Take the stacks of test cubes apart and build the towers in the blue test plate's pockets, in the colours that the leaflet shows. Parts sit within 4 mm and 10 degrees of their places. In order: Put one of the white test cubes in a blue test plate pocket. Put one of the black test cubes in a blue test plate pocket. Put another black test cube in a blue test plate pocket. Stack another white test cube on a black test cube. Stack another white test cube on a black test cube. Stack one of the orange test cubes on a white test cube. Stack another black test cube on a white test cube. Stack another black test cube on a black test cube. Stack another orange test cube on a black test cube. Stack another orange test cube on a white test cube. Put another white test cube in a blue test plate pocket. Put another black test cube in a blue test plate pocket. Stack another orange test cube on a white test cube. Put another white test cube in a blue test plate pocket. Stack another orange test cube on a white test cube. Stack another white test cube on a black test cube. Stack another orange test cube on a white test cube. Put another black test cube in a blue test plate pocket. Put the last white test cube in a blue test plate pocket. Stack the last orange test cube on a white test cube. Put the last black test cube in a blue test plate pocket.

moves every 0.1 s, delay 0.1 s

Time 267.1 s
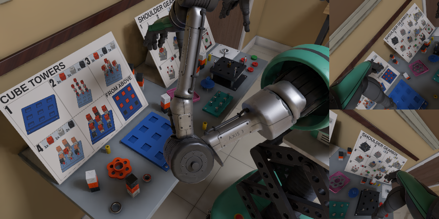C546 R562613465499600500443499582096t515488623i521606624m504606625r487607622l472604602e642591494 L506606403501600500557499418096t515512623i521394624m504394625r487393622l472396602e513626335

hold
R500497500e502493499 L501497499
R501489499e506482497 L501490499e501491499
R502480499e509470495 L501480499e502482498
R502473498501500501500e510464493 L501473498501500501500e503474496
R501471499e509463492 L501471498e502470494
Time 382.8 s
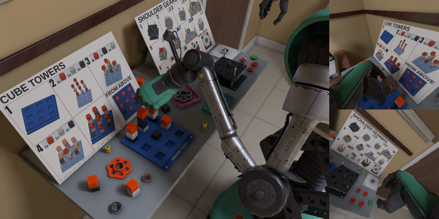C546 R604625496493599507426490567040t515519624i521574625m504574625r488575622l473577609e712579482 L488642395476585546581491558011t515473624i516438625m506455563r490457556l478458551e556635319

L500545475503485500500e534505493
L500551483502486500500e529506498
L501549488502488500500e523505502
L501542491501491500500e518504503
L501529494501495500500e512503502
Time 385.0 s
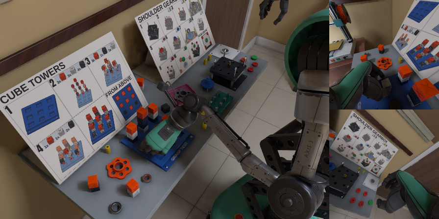C546 R605625496493599507426490567040t515519624i521574625m504574625r488575622l473577609e712580482 L487676381464589528559498581011t516473624i516438625m506455563r490457556l478458551e571641320

L499501502494500499500
hold
hold
hold
L500500500500499499500t502488497i501510497
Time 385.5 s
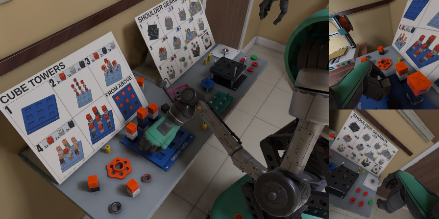C546 R604625496493599507426490567040t515519624i521574625m504574625r488575622l473577609e712580482 L487677381465592519559506581011t515473624i516438625m506455563r490457556l478458551e566641322

Lt501496499i501503499
Lt500501500i500499500
Lt500501500i500499500
L500499500t500502500i500499500
L500497500t500502500i500498500
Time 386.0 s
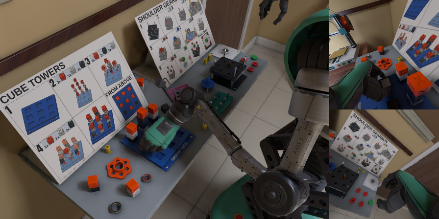C546 R604625496493599507426490567040t515519624i521574625m504574625r488575622l473577609e712580482 L487677381466592518558506581014t515475624i515436626m506455563r490457556l478458551e566641323

L500492499t500506500i500493500m500500502r500501501l500501501
L500486497499501500500t500508500i500490500m500499504r500501502l500501504
L499482486497501499500t500505500m500500506r500502506l500501503
L496480474493501497500m500500506r500501504l501501506
L492480462489502494500t500499500m500501505r500503504e491485481
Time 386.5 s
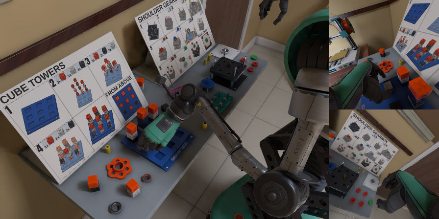C546 R604625496493599507426490567040t515519624i521574625m504574625r488575622l473577609e712580482 L487671378467593516559507580026t515482624i516427626m506455568r490459560l478460554e565639319

L489482455485503491500m500501505r500502503l501501504e488481478
L488485452483503490500m500501504r500501503l500500502
L487487452482503491500m500501503
L488492456485503493500l500500501
L491498462489502495500r500499502
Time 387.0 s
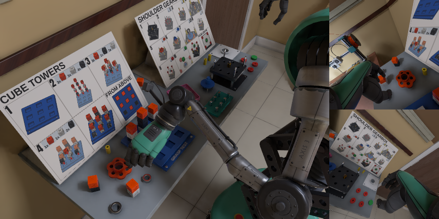C546 R604625496493599507426490567040t515519624i521574625m504574625r488575622l473577609e712579482 L482664356480598494565518574025t515481624i516426626m506456574r490461564l478461559e561632311

L494504475493501498500
L497507488e501495494
L499507497499500500500
hold
L500501501
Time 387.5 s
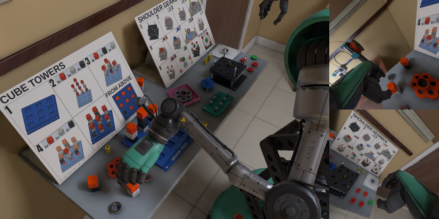C546 R604625496493599507426490567040t515519624i521574625m504574625r488575622l473577609e712580482 L479665344484597484567523570024t515481624i516426626m506457574r490460566l479461560e562628307

hold
hold
hold
L501508500500502500500t500495500i500505500
L501517499500504500500
L501518499i500505500
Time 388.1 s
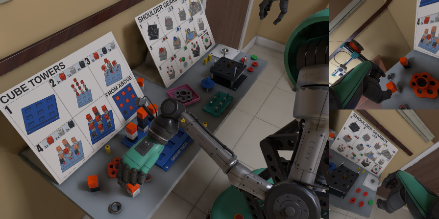C546 R604625496493599507426490567040t515519624i521574625m504574625r488575622l473577609e712580482 L479667344484597484568523570023t515480624i516426626m506457574r490460566l479461560e562628307

L501513499500502500500t499496500i499505500
L500508500t499496500i499505500
L500505500t500496500i500505500
Lt500496500i500506500
L500499500t501500500i500502500
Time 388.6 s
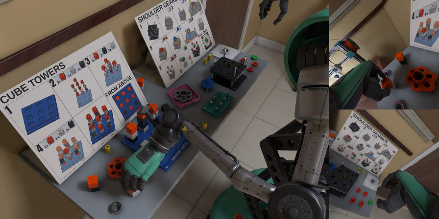C546 R604625496493599507426490567040t515519624i521574625m504574625r488575622l473577609e712580482 L480673344483597484570523567013t515473624i515434626m506457574r490460566l479461560e564628306

L500493500t501495499i501507498m500500499r500500499l500500499
L500485500500501500500t501489497i502512496m500500497r500500497l500500497e498495496
L500473500500507500500t501485496i502514496l501500497e501488489
L501464501500513500500t501485496i502512496m500500497r500500497e507484484
L502462504500518500500t501484496i502513496m500500497r500500497l501499498e511483483
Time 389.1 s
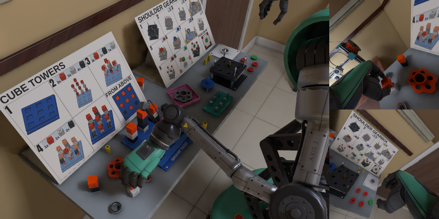C546 R604625496493599507426490567040t515519624i521574625m504574625r488575622l473577609e712580482 L479665344482597485574523563010t515472624i515437625m507456572r490460563l479461557e565624302

L503466507500519500500t501485496m500500497l501500498e511484485
L503472512500520500500m500500497r500500497l500500498e510486488
L503478516500520501500m500500497r500500497l500500498e509488490
L504484520500520501500e509494494
L505490522500519500500m500500497r500499497l500499498e511504500
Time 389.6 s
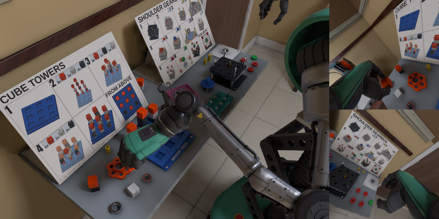C546 R604625496493599507426490567040t515519624i521574625m504574625r488575622l473577609e712579482 L481651349478597492590523537010t515472624i515437625m507456568r490460560l479460554e569618297

L506495523500519500500e510504501
L505500523501520500500m500500497l500499498e508499498
L505504522500520500500e510503500
L505505523500520500500m500499498r499499499l500499499e509505502
L505506524501520500500e504498499
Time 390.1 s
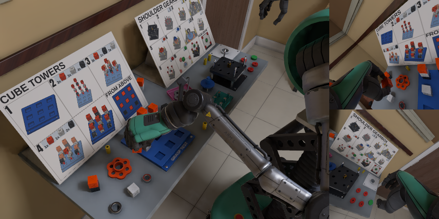C546 R604625496493599507426490567040t515519624i521574625m504574625r488575622l473577609e712580482 L483649361477597499597523503010t515472624i515437625m507456564r491459557l478459552e573619297

L505508523501519500500e503499499
L505510522501519500500r500498499e503503501
L505512523500520500500
L505516523500520500500
L505521522501520500500
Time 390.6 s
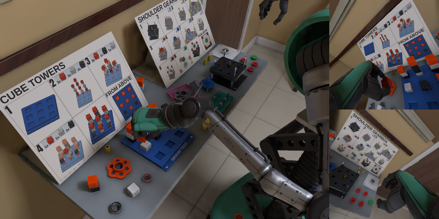C546 R604625496493599507426490567040t515519624i521574625m504574625r488575622l473577609e712580482 L486654375478597509591524466011t515472624i515437625m507455563r490457556l478458551e573618296

L504528517501518500500
L503531511500516500500e496500501
L502526505500511500500e500504503
L500517502e500503502
L500509500501502500500e499500500
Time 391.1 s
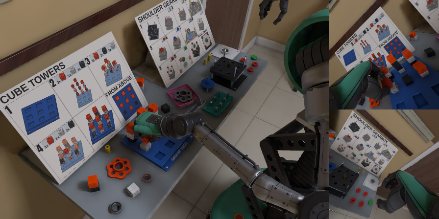C546 R604625496493599507426490567040t515519624i521574625m504574625r488575622l473577609e712580482 L488666381481597514579524444011t515472624i515437625m507455563r490457555l478458551e571618296

hold
L500501500500500500500
L500500500
hold
hold
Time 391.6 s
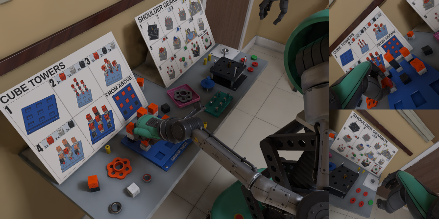C546 R604625496493599507426490567040t515519624i521574625m504574625r488575622l473577609e712580482 L488669382481597515578524443011t515472624i515437625m507455563r490457555l478458551e571618296

L497501501498501496500
L495503502495501493500
L495504502496501494500
L498505501498501497500
L500504500
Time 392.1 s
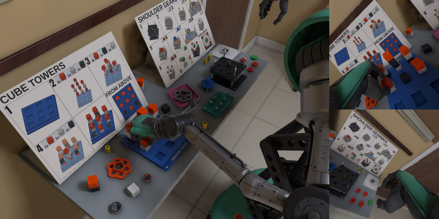C546 R604625496493599507426490567040t515519624i521574625m504574625r488575622l473577609e712580482 L487670382488599511579516441011t515472624i515437625m507455563r490457555l478458551e564616296

hold
L500500500
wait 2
Lt501492498i501506498
Lt500501500i500501500
Li500499500
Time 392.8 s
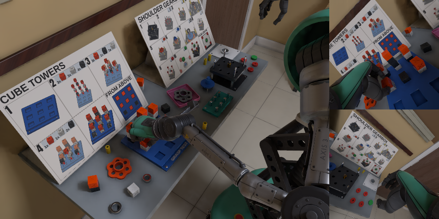C546 R604625496493599507426490567040t515519624i521574625m504574625r488575622l473577609e712580482 L487671382488599511579516440013t515473624i515436625m507455563r490457555l478458551e564616297

Lt500502500i500499500
L500499499t500502500i500498500
L501497499t500503500i500497500
L501492499t500506500i500493500m500501504r500502504l501502502
L502485499t500504500m500501506l501502503
L501472499499505500500t500502500r500502507l501502506e501496498
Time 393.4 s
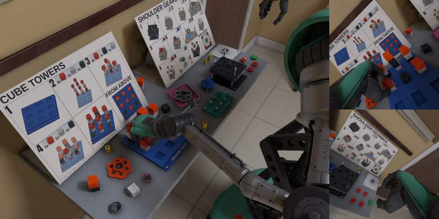C546 R604625496493599507426490567040t515519624i521574625m504574625r488575622l473577609e712580482 L487668382488599511579516440021t515479624i515429625m507456566r490459558l479460553e564615296

L500460500497511500500i500498500m499500506r500500504l500501505e500500500
L500456500496516501500m499500506r500500503l500501503e498502502
L500457499496518501500r500500502l500500502e495504504
L499461496497519502500r500500502l500500502e493503504
L499465493497519502500r500500502e491497501
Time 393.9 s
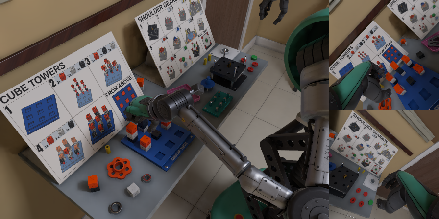C546 R604625496493599507426490567040t515519624i521574625m504574625r488575622l473577609e712579482 L487647381488599508559514421022t515479624i515427625m506456574r490459564l478461558e563615297

L498470488496519502500r500500502
L497473484496519502500
L496480479497519502500r500501501
L495486475497518503500
L494491473497518503500
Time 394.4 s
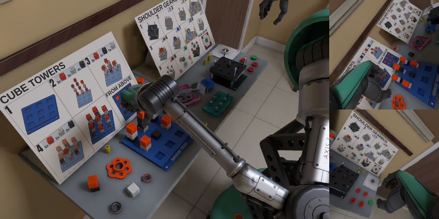C546 R604625496493599507426490567040t515519624i521574625m504574625r488575622l473577609e712580482 L485635372486599507529511405022t515479624i515427625m506456574r490460566l478461559e560612296

L494495472497519503500
L494498472498519503500
L495501472498519503500
L495505473498519504500
L495508473498519504500
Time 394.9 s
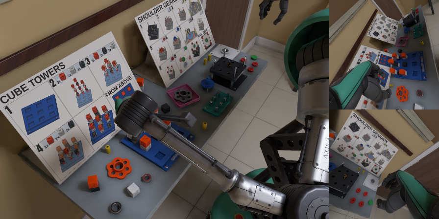C546 R604625496493599507426490567040t515519624i521574625m504574625r488575622l473577609e712580482 L483634359482598509498509400022t515479624i515427625m506456574r490460566l478461559e559612296

L495512474498519504500
L496516476498519504500
L496522479499519504500
L497526482499518504500e494497501
L498530487499518504500e494497501
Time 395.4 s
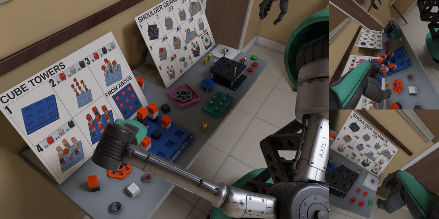C546 R604625496493599507426490567040t515519624i521574625m504574625r488575622l473577609e712580482 L480642347478597514464506407022t515479624i515427625m506456574r490460566l478461559e556612297

L499533491500519504500
L499537495500519504500
L500540498500518505500
L500541499501517504500
L500539499501514503500
